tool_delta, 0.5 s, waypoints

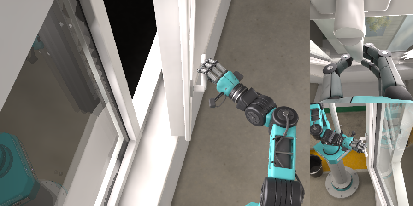R 56 1285 719, -72 -1 69, -1 -100 -2, 11, tips 0 -18 123, 19 -3 119, 0 8 120, -19 4 121. Camera 2709, -7 90 42, 100 8 0

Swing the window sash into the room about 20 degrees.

R479500478500506501489t500527487i500498498m500495498r500493496
